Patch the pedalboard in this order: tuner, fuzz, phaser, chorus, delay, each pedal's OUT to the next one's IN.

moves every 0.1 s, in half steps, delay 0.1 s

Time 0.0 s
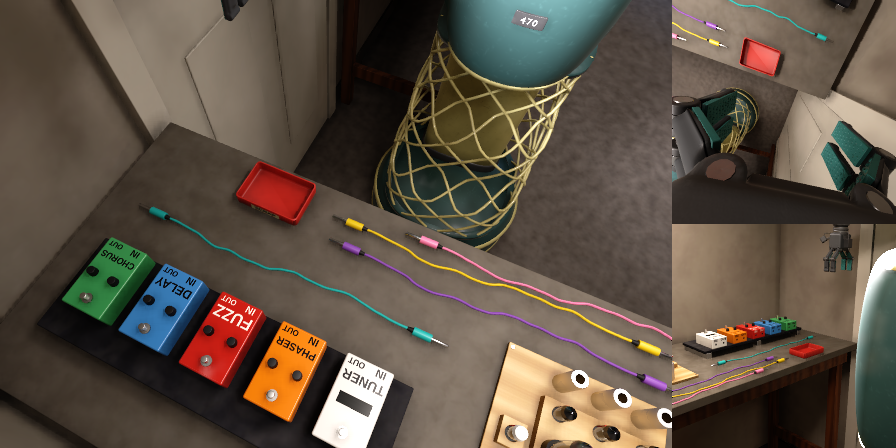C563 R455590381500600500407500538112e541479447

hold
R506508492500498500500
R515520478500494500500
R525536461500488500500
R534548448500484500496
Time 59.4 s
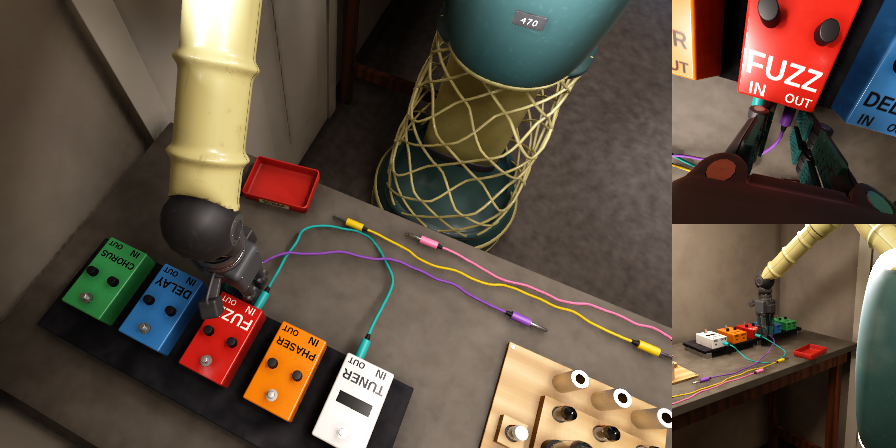C563 R467661306502600504410500543028e489530396

hold
hold
R500498500
R499490502
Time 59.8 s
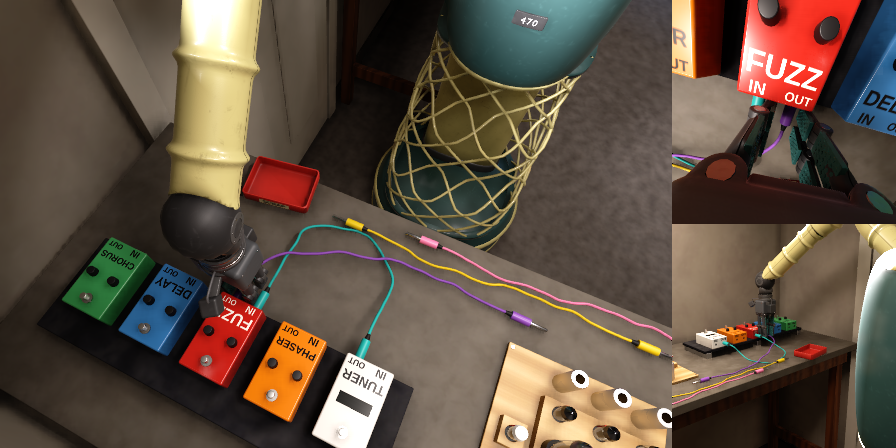C563 R466661306502600503409500542028e489530396

R501480503500500500505
R505470509
R505468513
R504478511500500500497
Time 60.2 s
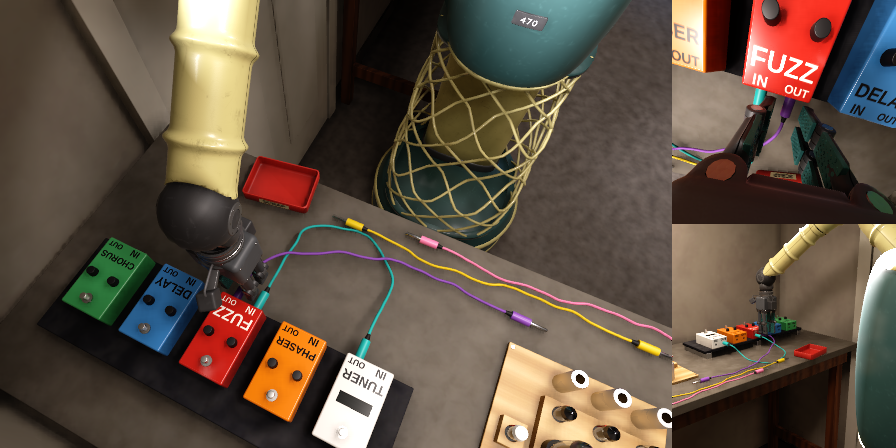C563 R467656307502600503409500543033e489527398

hold
hold
hold
hold
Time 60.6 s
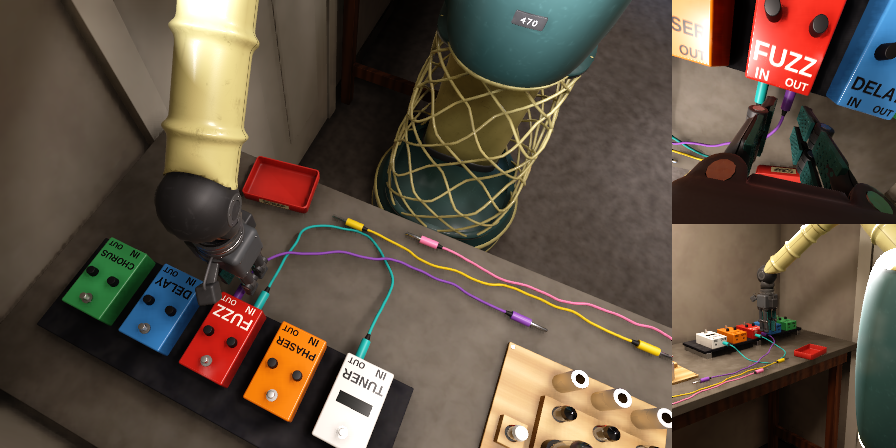C563 R467655308502600503409500543030e490525400

hold
hold
R518494504497492501500
R539486508497486501505
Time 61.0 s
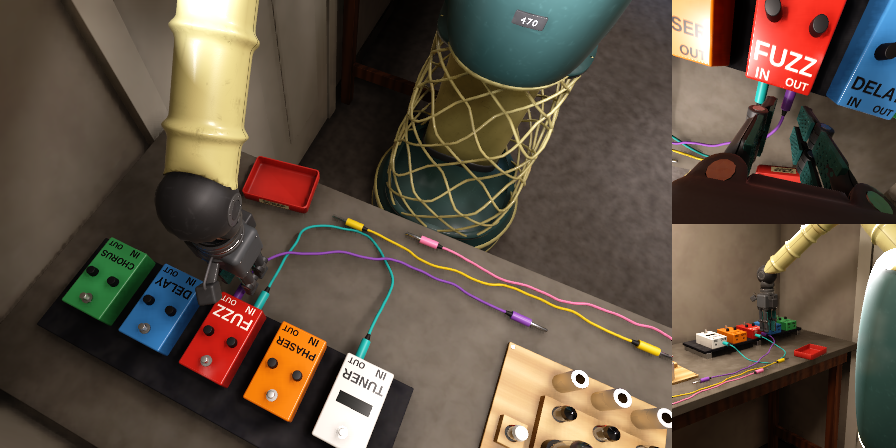C563 R467654308502600503409500542030e490525400

R562482510495480502500e515472516
R578484509495474502497
R582486504497470501500
R583492498500468500500
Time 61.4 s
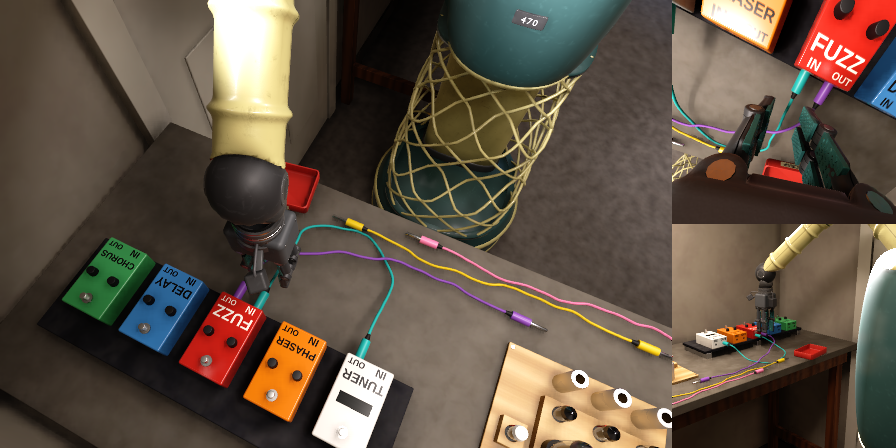C563 R481651310500600500403500526035e493519403

R581498493500466500507
R580502494501466498500
R577500493501468498500
R575500492500468500500e513502491
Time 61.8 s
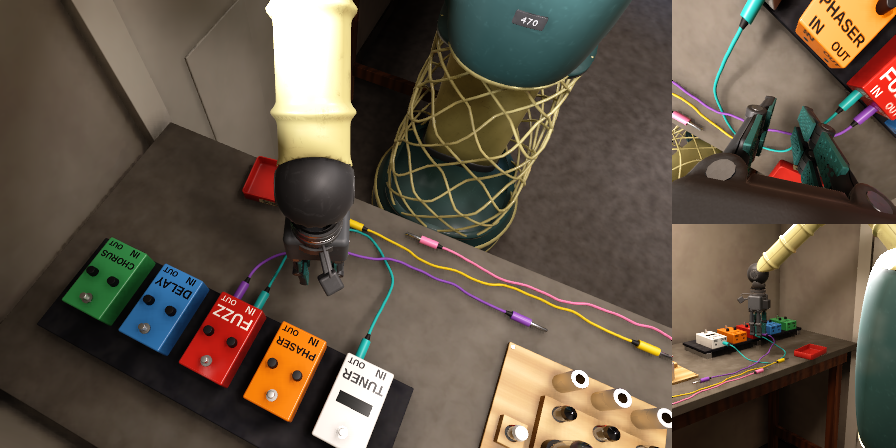C563 R499651309500600500400500501032e499516402

R577500488500468500500
R577500488501468498500
R577500488499468497500
R575500487498468499500
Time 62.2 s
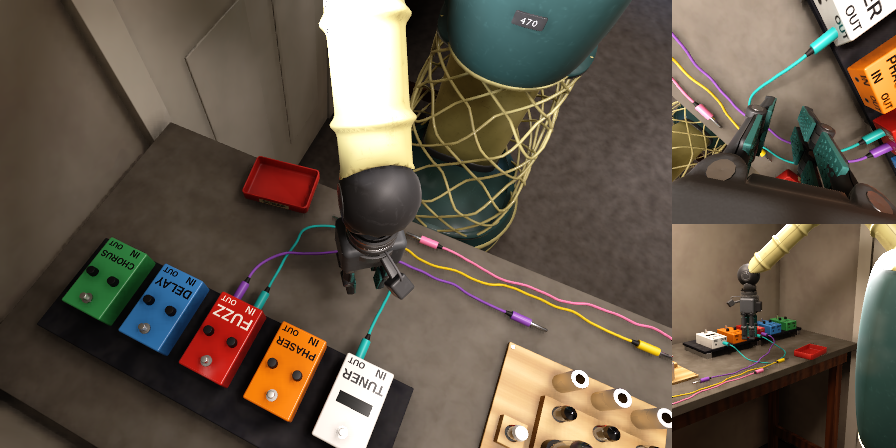C563 R513651307500600500402500479032e503517399

R573502487500468500500
R572504488500468500500
R573504487500468500500
R577502488501468498500
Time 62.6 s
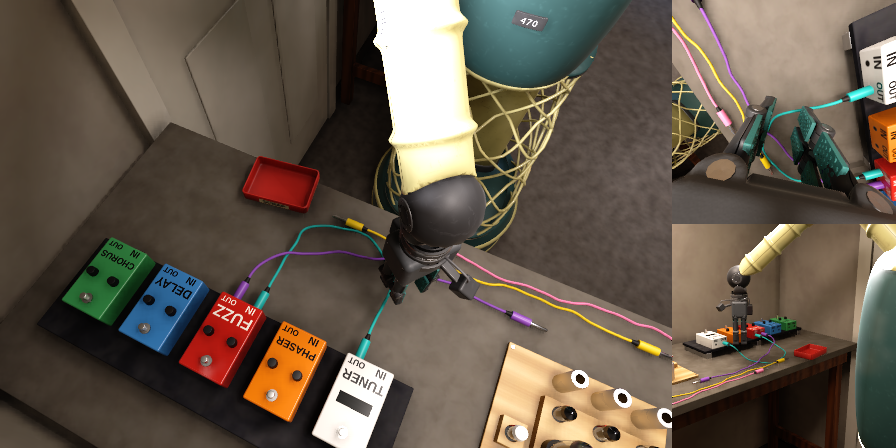C563 R531651304500600500412500453032e508517395

R580502486499466497500
R582502486498466499500e520512476
R585506490500468500500
R586510493500470500500
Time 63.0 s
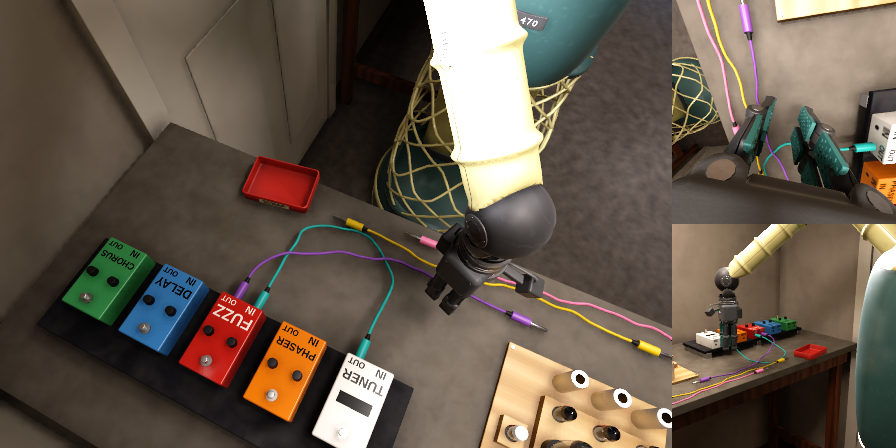C563 R549652301500600500426500432032e514520389

R583522494500470500500
R581530493501470498500
R578538491499472497500
R571542487498474499500e529536463
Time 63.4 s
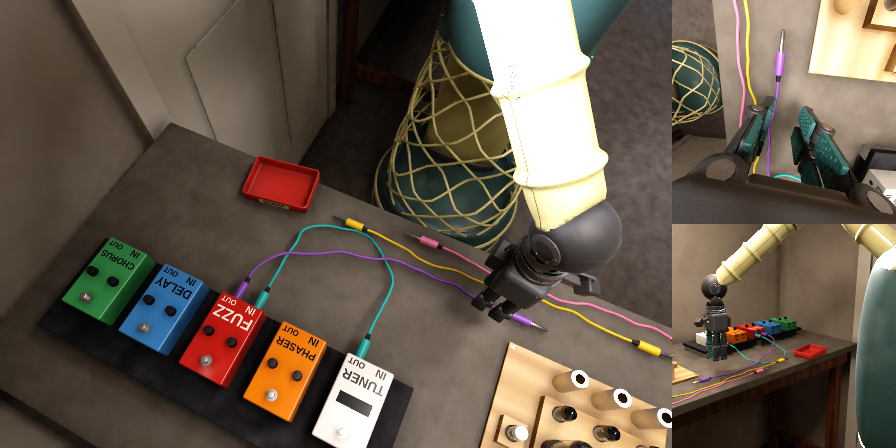C563 R567657299500600501444501417032e522524382

R554534490500480500500
R537522493500486500500
R517508497
hold
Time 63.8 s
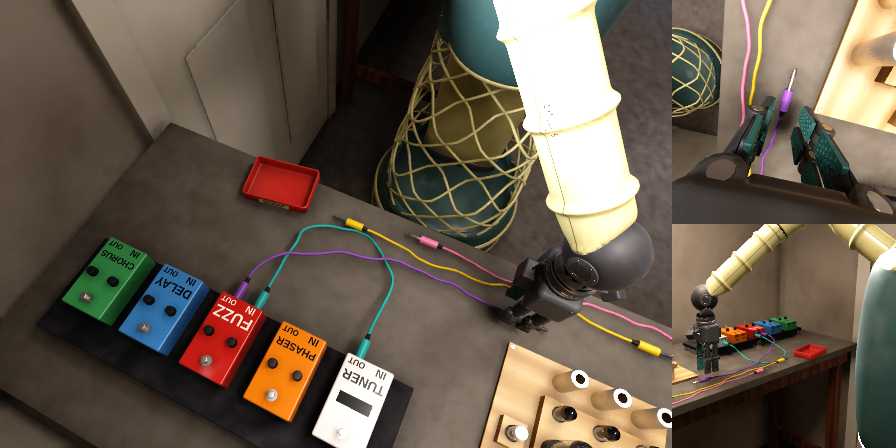C563 R578664297500600501456501410032e527530376

R500500500
hold
hold
hold
R500500500500500500503
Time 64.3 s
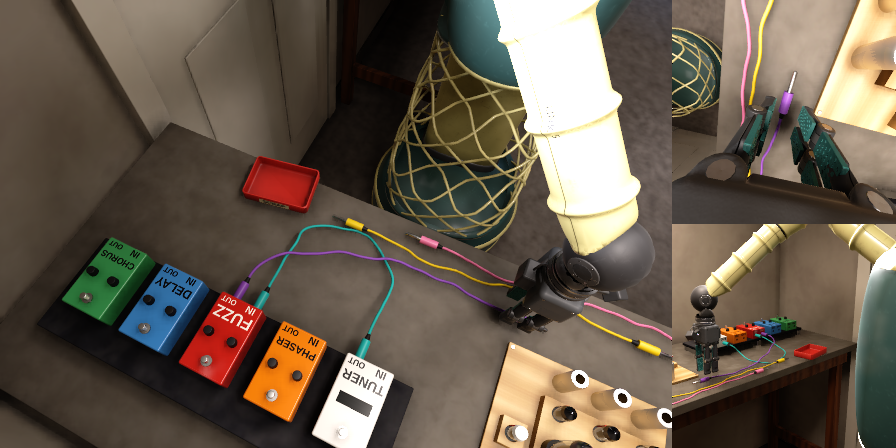C563 R578664297500600500456500410032e528531376

R500504500500500500503
R503510499500498500493
R503512499
R503512499
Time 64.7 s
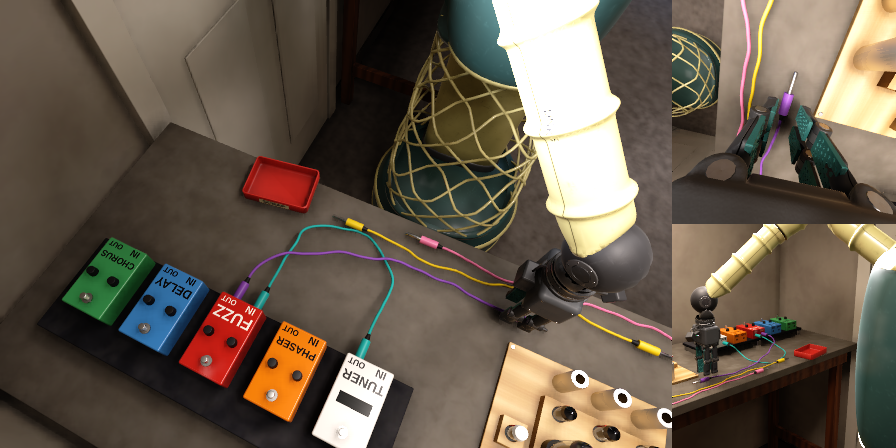C563 R578665297500600500456501410028e528531375

R503510499
R503510499
R500510500
R500512500
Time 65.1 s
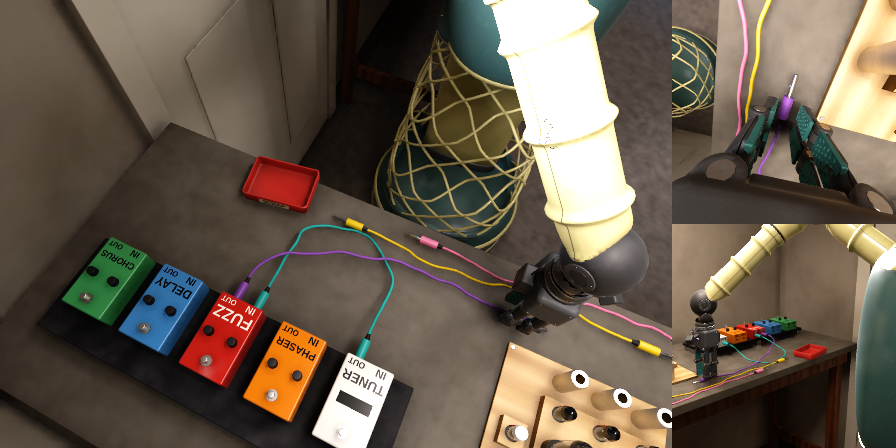C563 R579668297500600500456501410028e529533374

R499512502500500500503
R499512502500500500503
R500510500500500500497
R500510500
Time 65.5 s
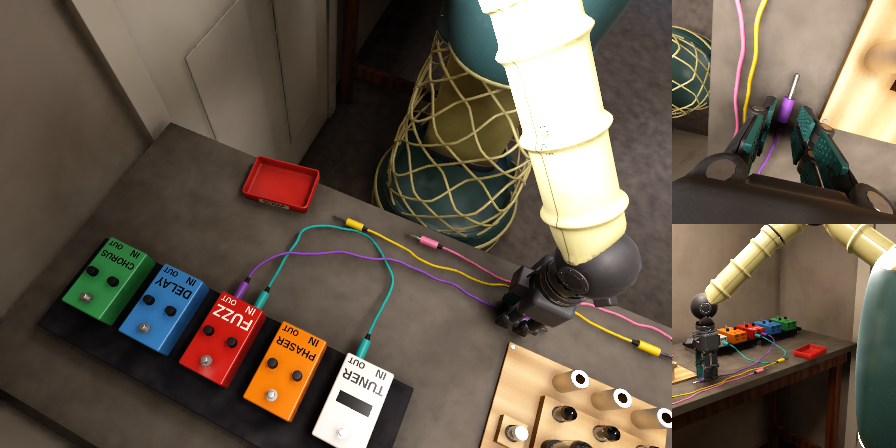C563 R578670297500600500456501410031e529534373

R498508499
R500504500
hold
hold
hold
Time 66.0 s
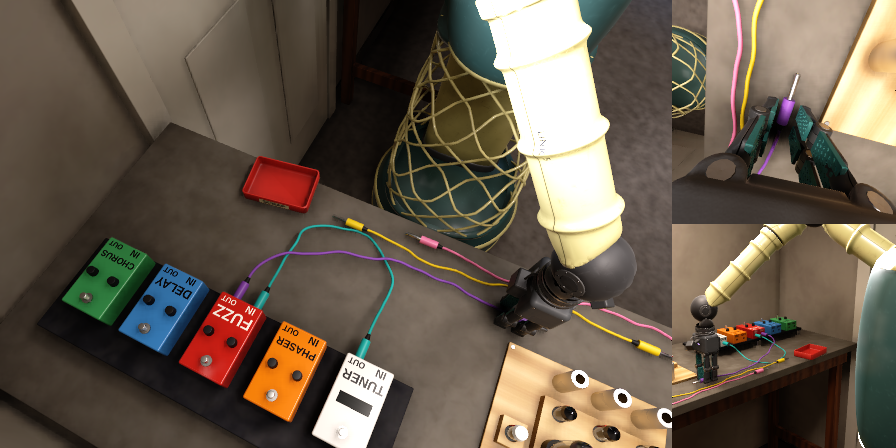C563 R578672297500600500456501410027e529535372

R500500500500500500473
R501498503
hold
hold
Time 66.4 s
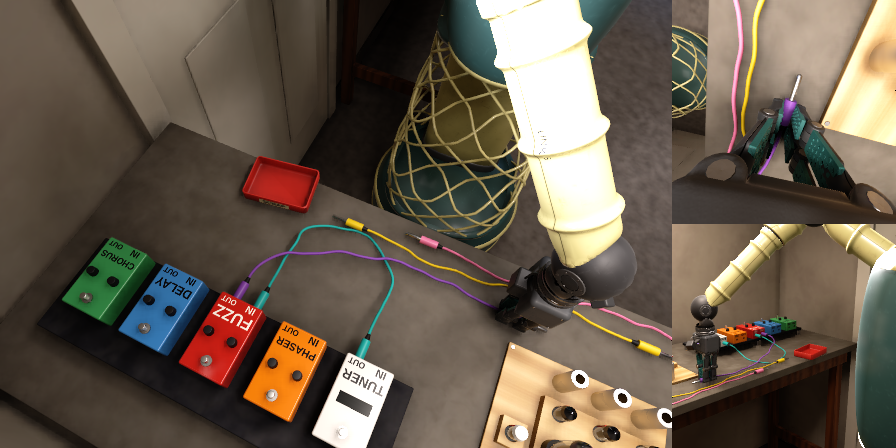C563 R578672297500600501456501410013e529535372

R500500500
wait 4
R497486501500504500500
R496468500500508500500
R491452500500516500500
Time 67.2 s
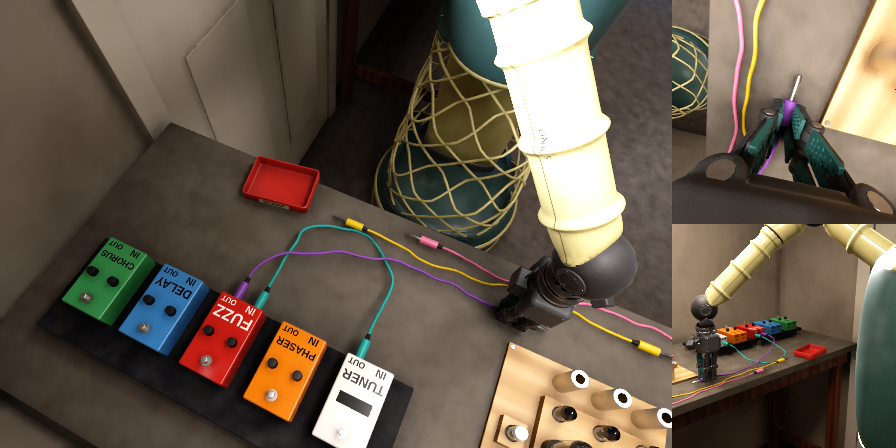C563 R578671297500600500455501411013e529534373

R485446499500526500500
R475450497500532500500
R469458496500534500500e490474522
R465466494500534500500
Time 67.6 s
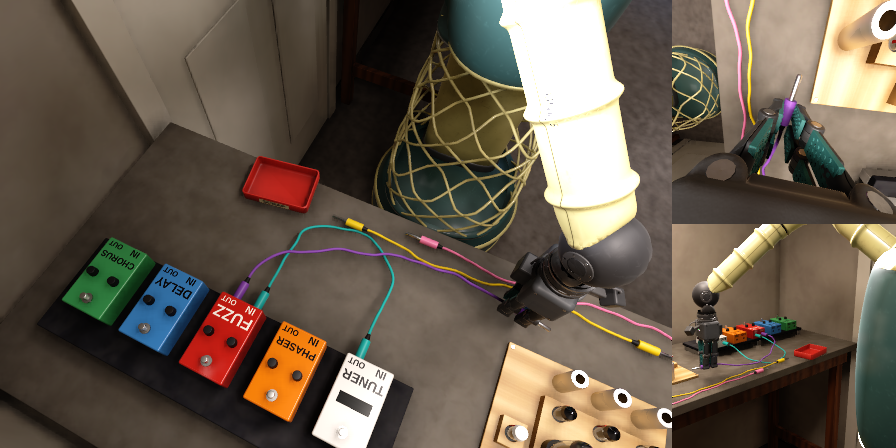C563 R575660297500600500440500420013e529527378

R466470492500534500500
R469472491502534501500
R469476490502534501500
R466480488500536500500
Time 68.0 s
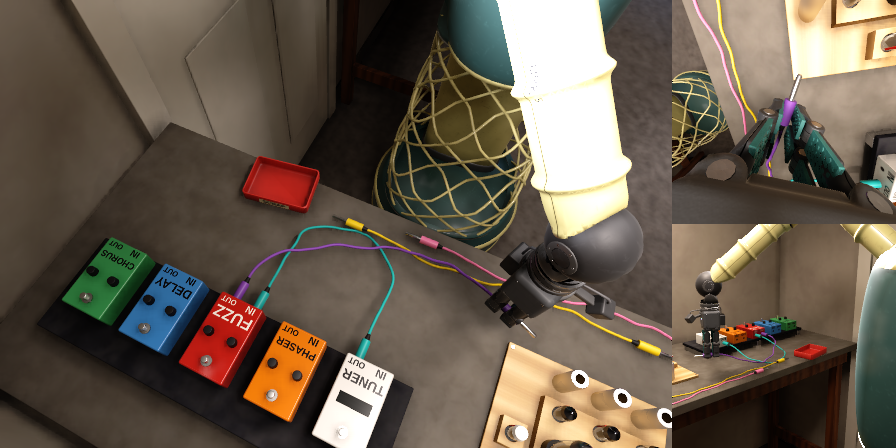C563 R567653295501600500422501438013e528522382

R463480489500536500500
R461482492500534500500
R461482492500534500500
R459484493499534502500
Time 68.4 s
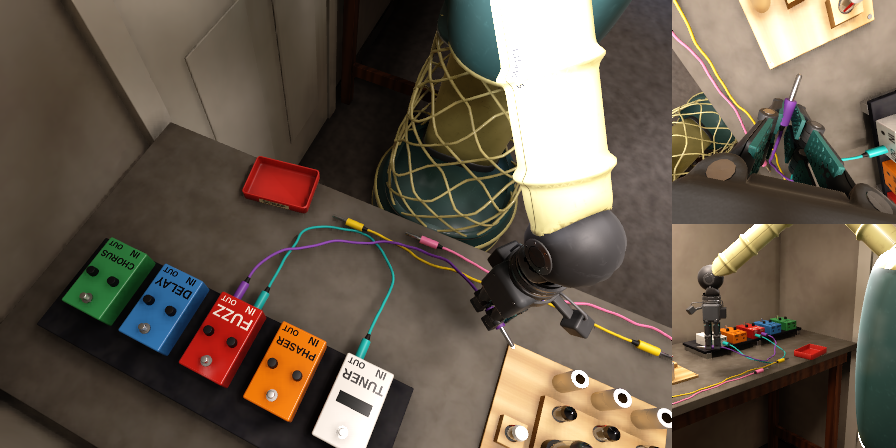C563 R559649293501600500408501461013e528520384

R457484493499534502500
R457486493500534500500
R459488493500534500500
R458490495502534501500
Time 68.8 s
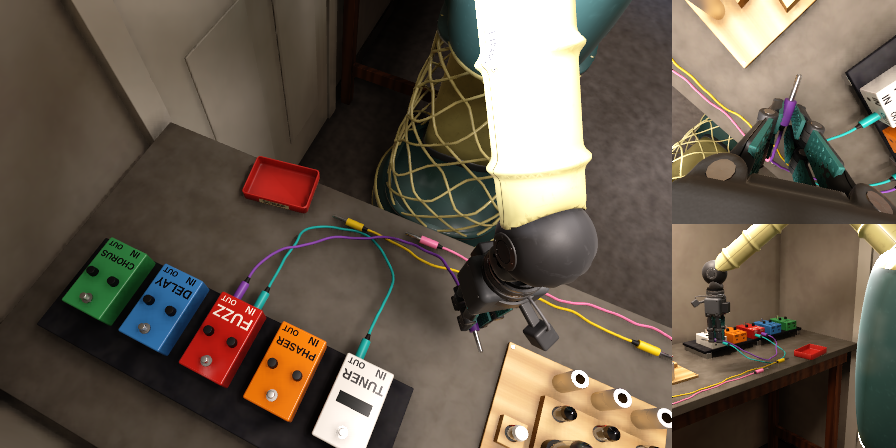C563 R550646291501600500401501487013e528517386

R459490498502536501500e495496506
R460490496499536502500
R459490493499534502500
R457490493500534500500
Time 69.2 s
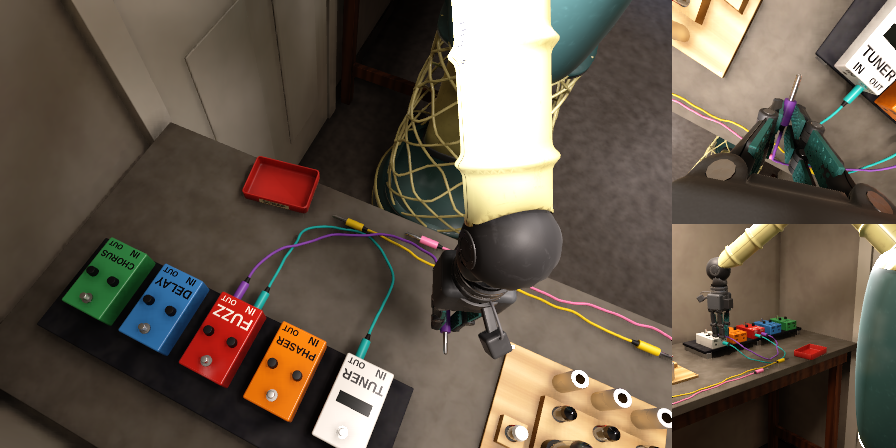C563 R542644291500600500401500510013e527516387

R456490494500534500500
R451492496500534500500
R448492497500534500500
R442492501500532500500
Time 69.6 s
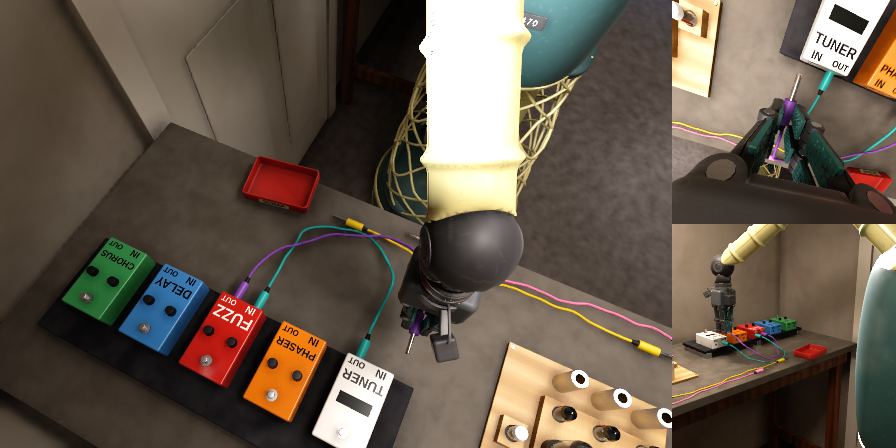C563 R531642289500600500408500539013e527516388

R436494504499526502500
R435500515499514502500
R438508523
R443518530502494501500
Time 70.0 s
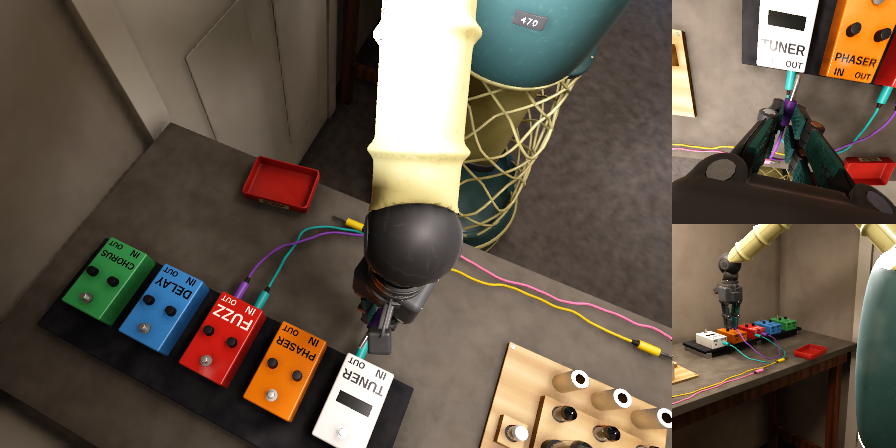C563 R517641290500600499417500555013e523515390

R451526532502488501500
R459536529500486500500
R466544524500486500500
R475554515500488500500e466526492
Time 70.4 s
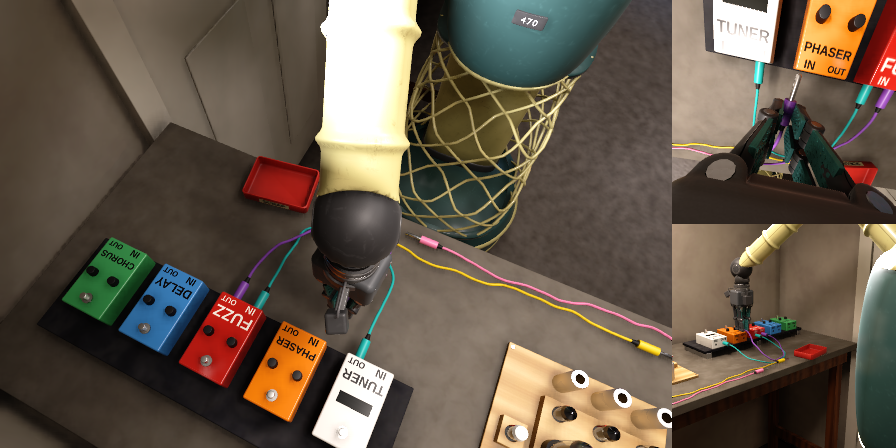C563 R507645296500600500414500550013e515516392

R487558505500490500500
R494552499
R497534496499498502500
R500516500499498502500
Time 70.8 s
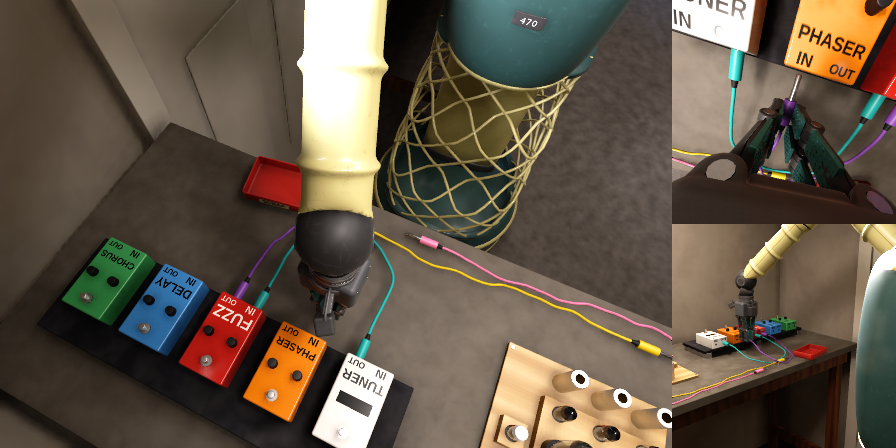C563 R502658298500600500410500543013e509522389

R500504500
hold
hold
hold
R502498501
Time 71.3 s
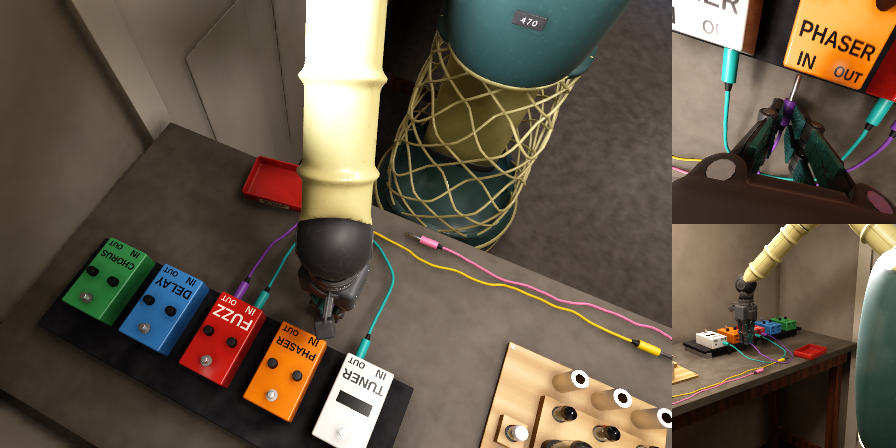C563 R502661298500600500409500542013e510524388

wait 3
R501500498
R502500496
R502500496
R499500497
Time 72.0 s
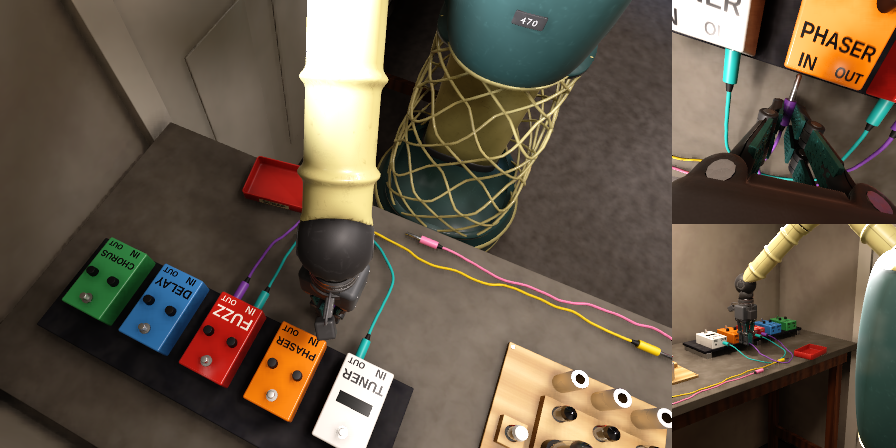C563 R502661298500600500409500542013e510524388

R498502495
R498502495
R498502495
R498500495
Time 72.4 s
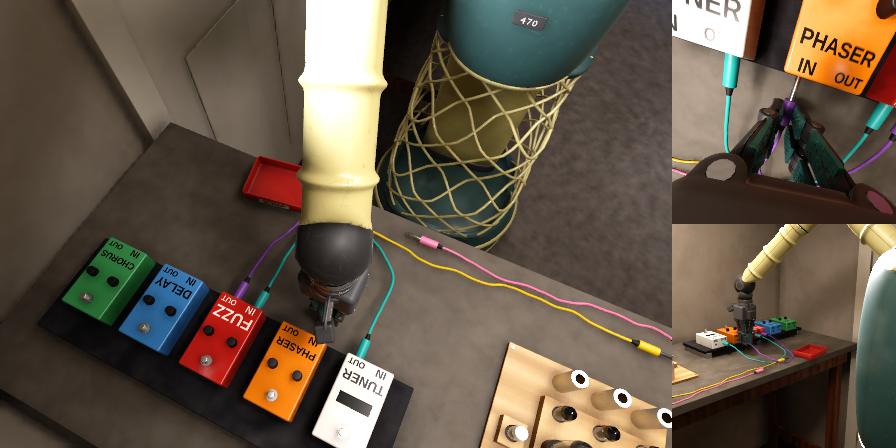C563 R502661297500600500409500542013e510524387

R496502494
R498502495501500498500
R498500495
R497500492
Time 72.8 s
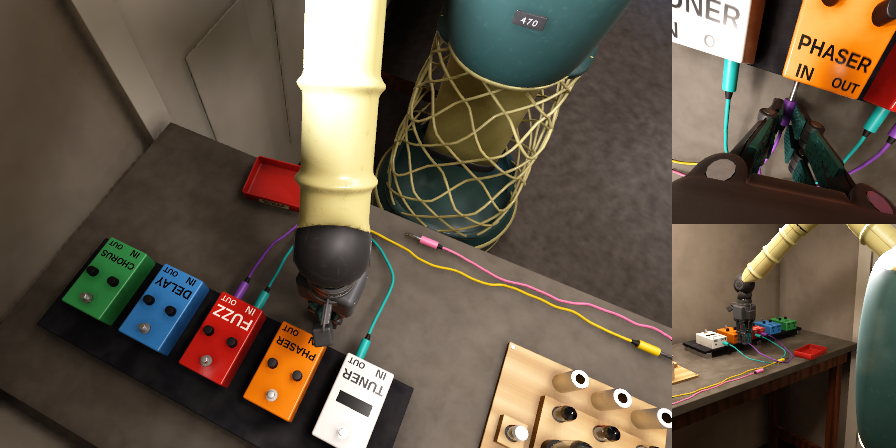C563 R501661296500600500409500542013e509525387

R497502492
R497502492
hold
hold
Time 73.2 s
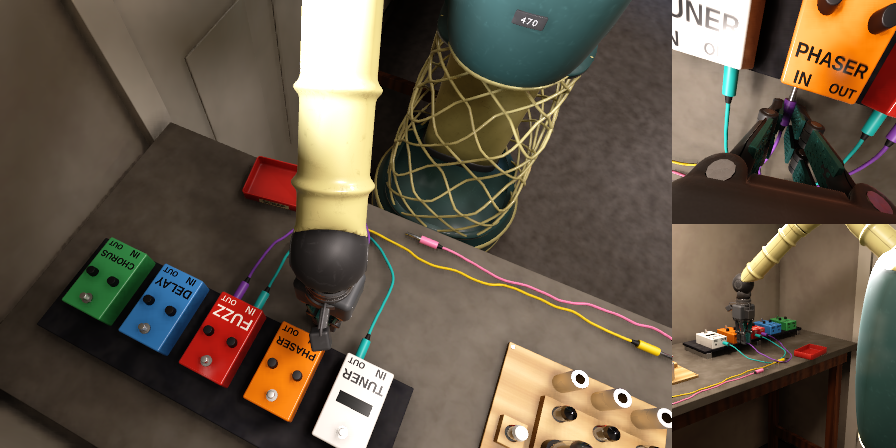C563 R501661295500600500409500542013e509526386

hold
hold
R499500497
R498502495
R495502491
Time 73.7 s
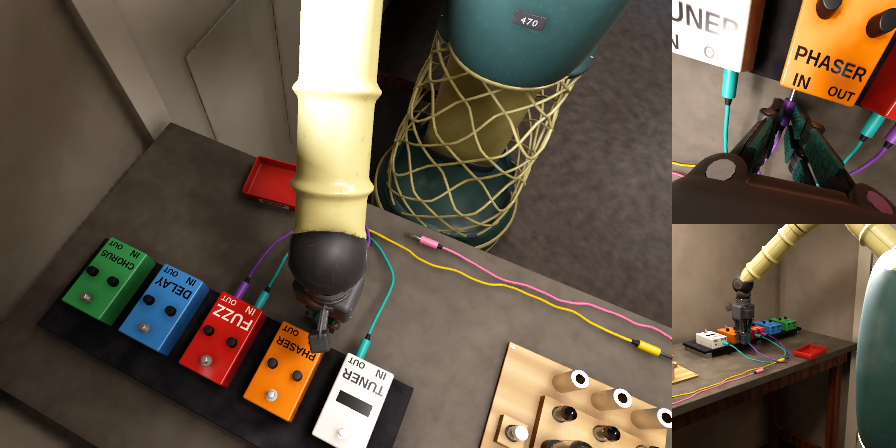C563 R501661294500600500409500542013e509526386

R495500491
R495500491
R496500489
R494502488
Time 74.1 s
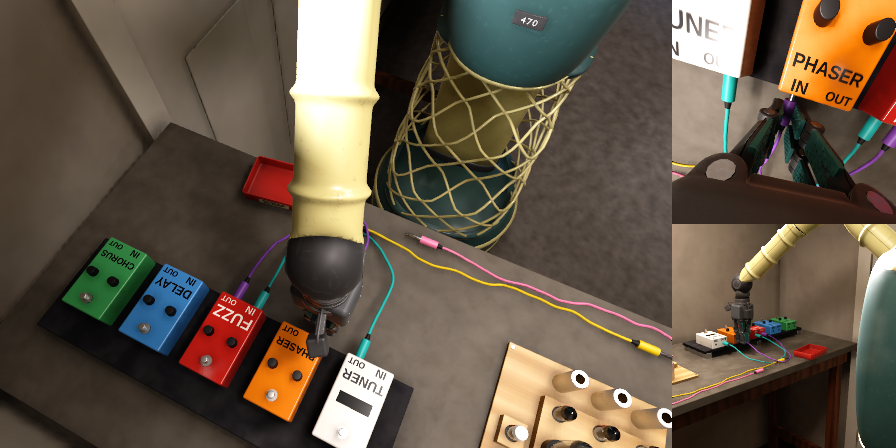C563 R500661293501600501409500542013e508527385

R494502488
R494502486
R495502487
R494502488
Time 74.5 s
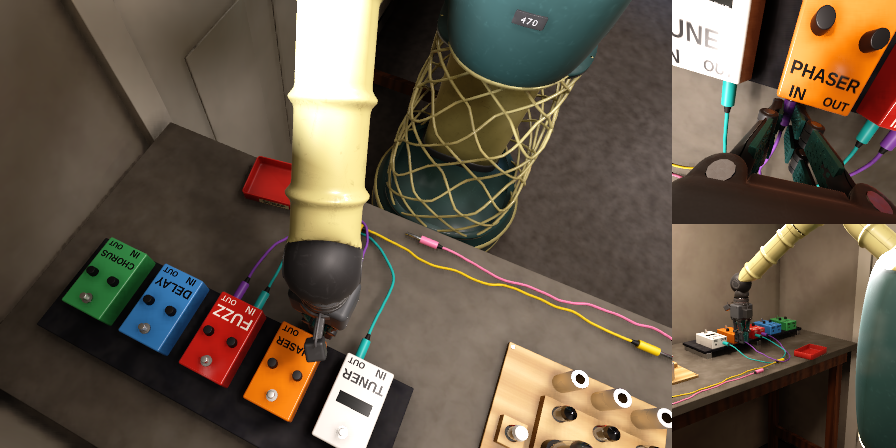C563 R499661292501600500409500542013e508528385

R496502489
R496502489
R496502489
hold
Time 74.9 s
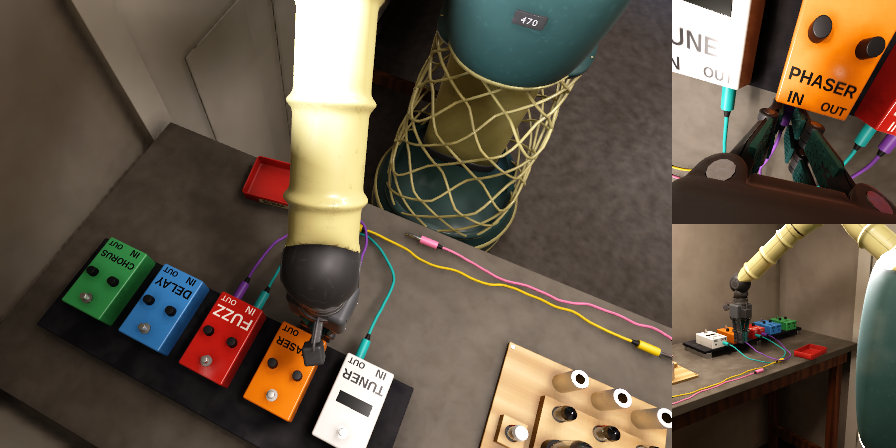C563 R499661291500600500409500542013e508529384

hold
R495502491
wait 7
R497502492
R500502496497500501515
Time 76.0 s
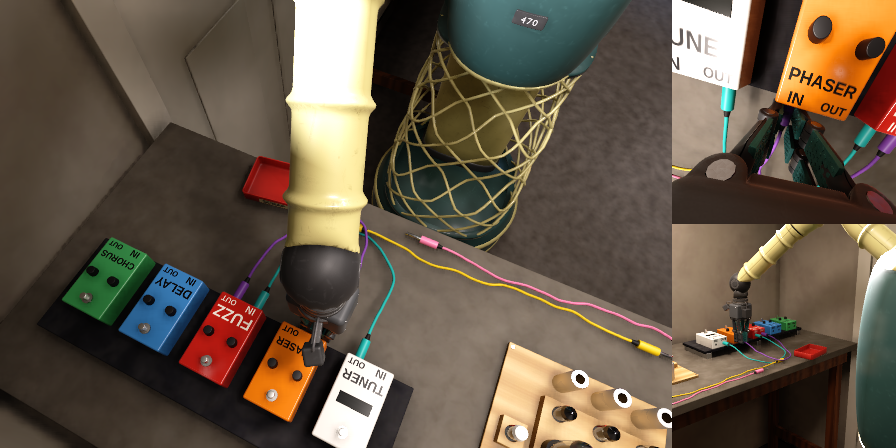C563 R499661291501600501409500542013e508529384

hold
R500502500
hold
hold
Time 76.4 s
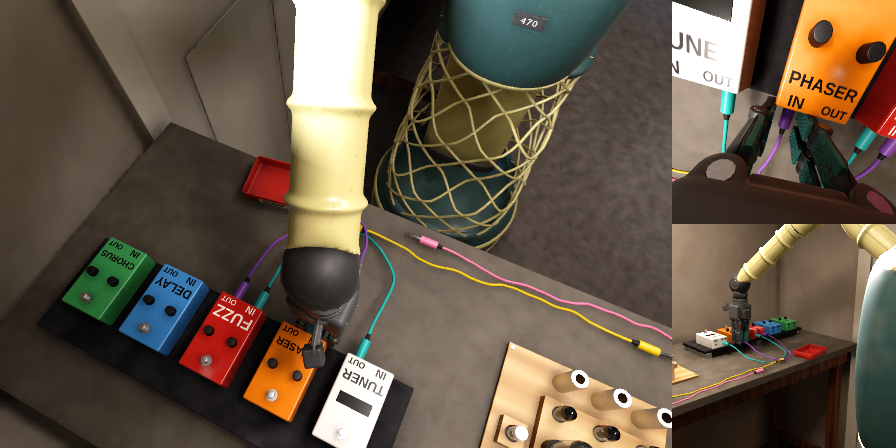C563 R499661290500600500409500542029e508529384

hold
R500498500
R502490501
R503482504500500500505
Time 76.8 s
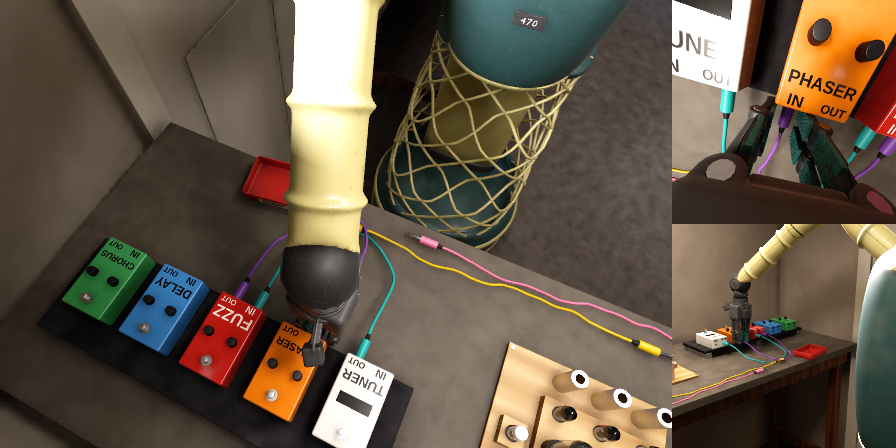C563 R499661290500600500409500542028e508529384

R505472509
R505466513500500500497
R504476511
hold
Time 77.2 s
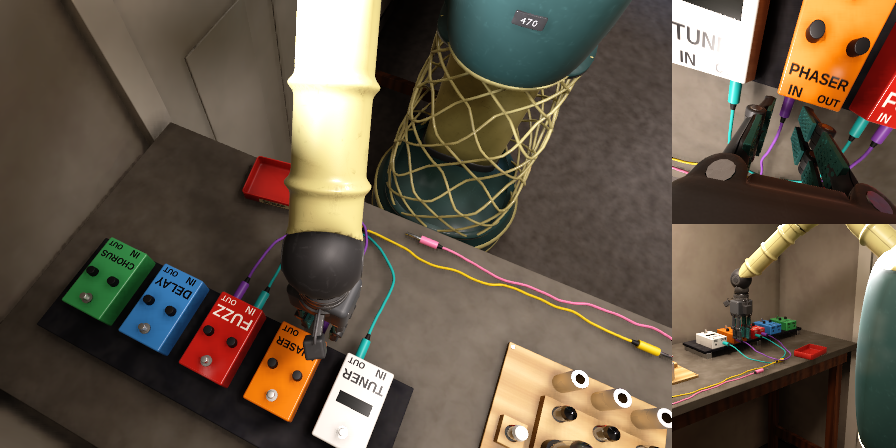C563 R499656292500600499409500542031e509525387

hold
hold
R500498500
hold
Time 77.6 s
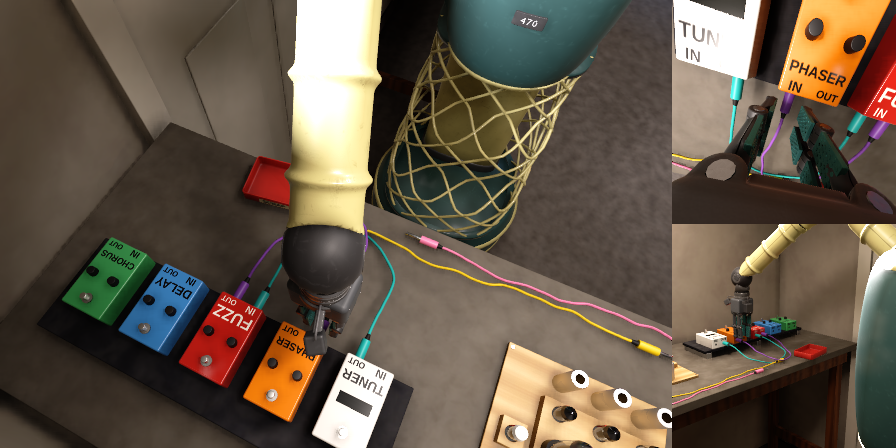C563 R500655292500600499409500542030e509524388

hold
hold
R509498509500508500500
R517494519500516500503
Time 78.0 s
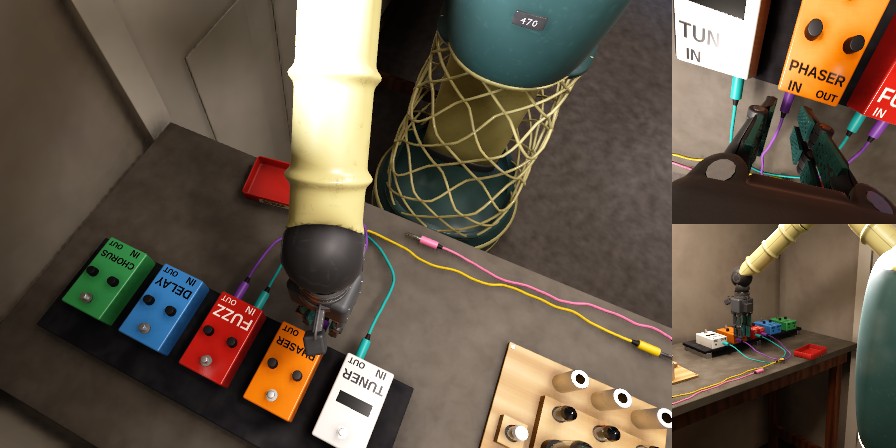C563 R499655292500600499409500542030e509524388

R525486532502526501503
R529482536500532500496e529464518
R528486538500534500500
R524492538500534500496
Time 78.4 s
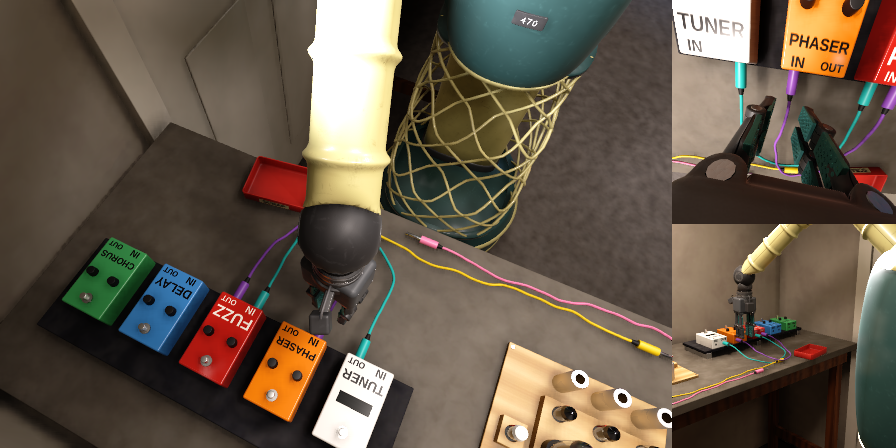C563 R503653297500600500417500555033e515518390

R523498535502534501500
R525500535503534499500
R523500531501534498500
R519500529500534500500
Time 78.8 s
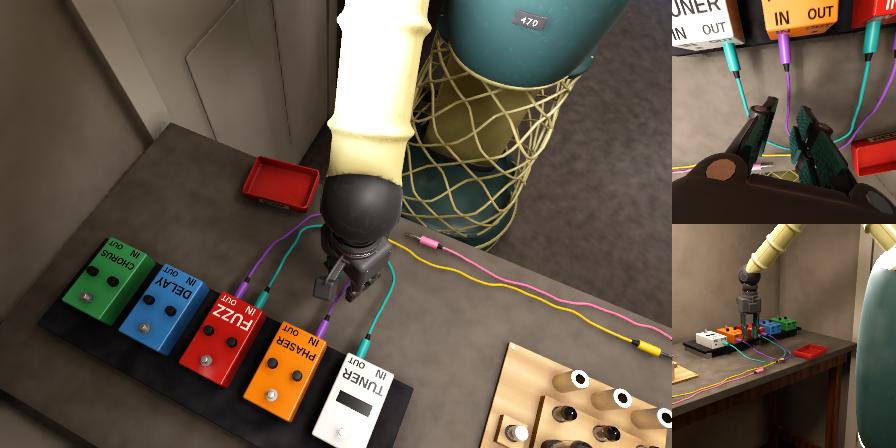C563 R509651305500600500434500575028e523512393

R519500529500534500500
R520498527500532500500
R518500527502534501500
R516504526502534501503
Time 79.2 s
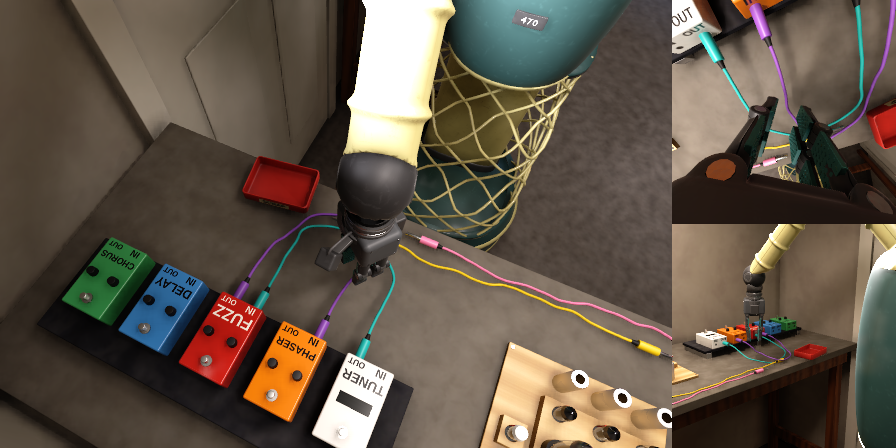C563 R514651312500600499458501591028e531508395

R517506524500534500500
R518508527500534500497
R516506526500534500500
R517508524501534498495
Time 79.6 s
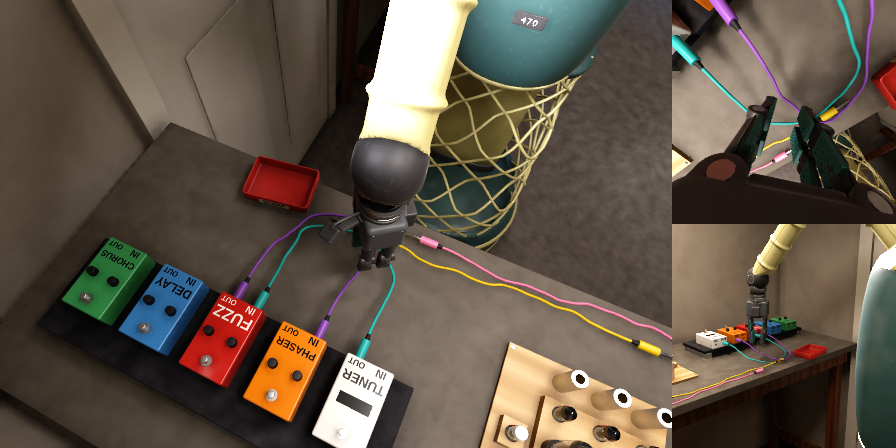C563 R517653318500600500483500599030e540506395

R516508526501534498500
R514510527500532500500
R513510528500532500500
R512512530500534500500e524498501
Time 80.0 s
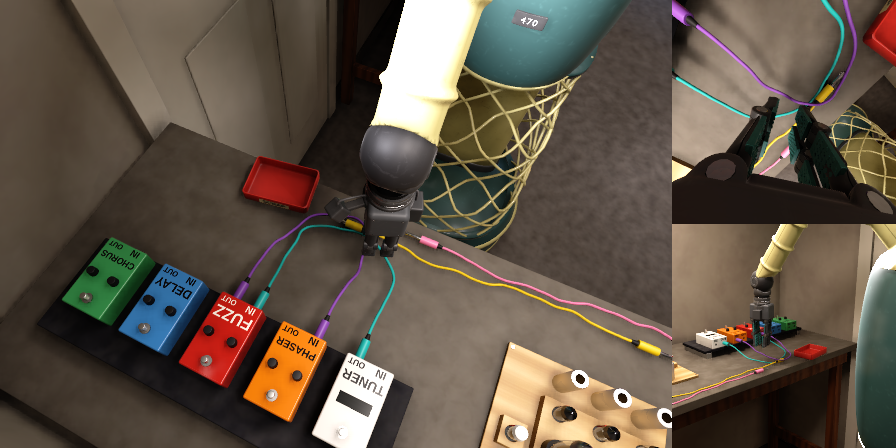C563 R521655324500600500509500600025e547504396

R512522530502534501503
R513530533502532501497
R514530527500524500500
R511522519500516500500
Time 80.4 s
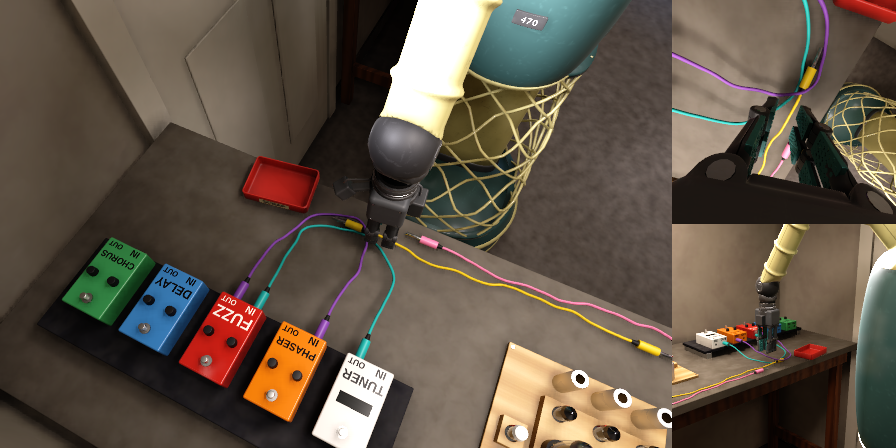C563 R524659331500600500534500594023e553505395

R506512510500508500500
R501504503
hold
hold
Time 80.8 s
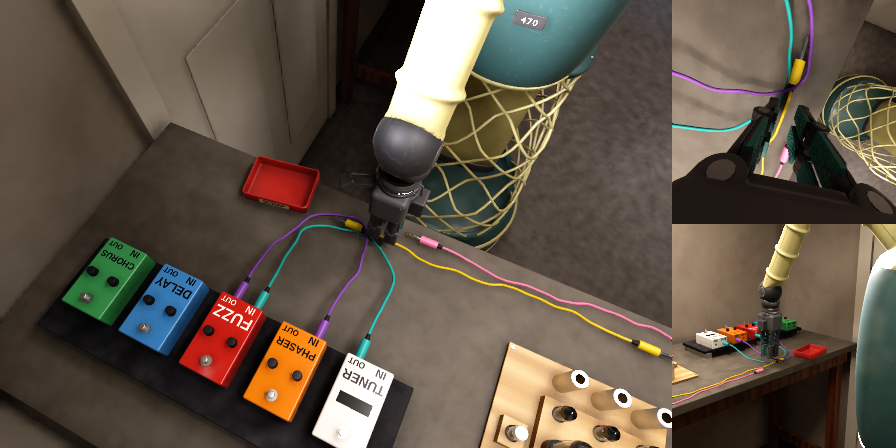C563 R525663333500600500541500591022e554506394

hold
R503502499500500500503
R508504497
R512506494500500500491
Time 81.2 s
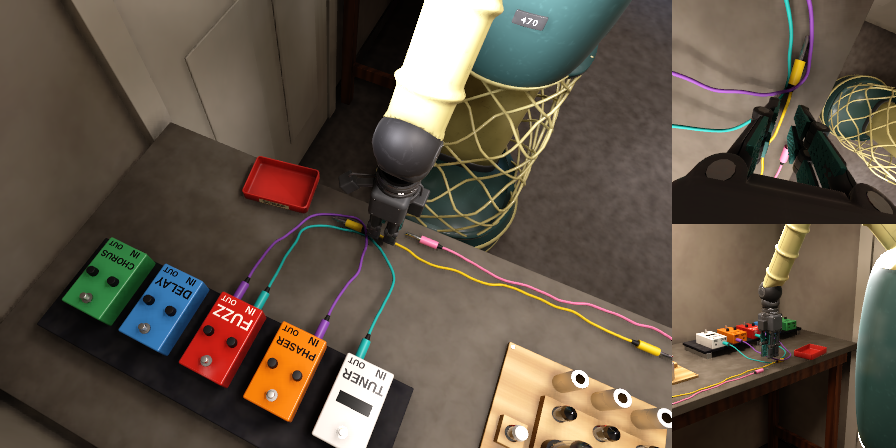C563 R525663333500600500541500591024e554506394

R510506494
R509508495e493504497
R508508497
R508506497
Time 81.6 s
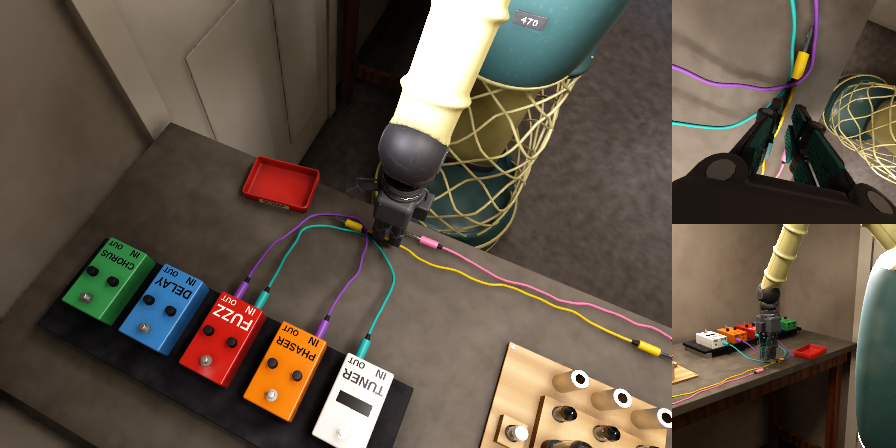C563 R527664332500600500541500591015e554507393

R509506495
R509508495
R508508497500500500503
R505508498
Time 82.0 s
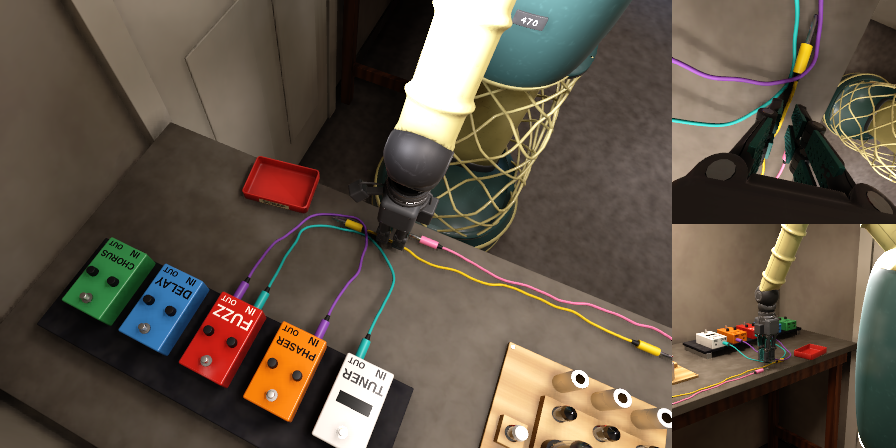C563 R529666331500600500541500591015e555508392

R505508498500500500497
R507508499500500500494
R507508499e494504495
R505510498
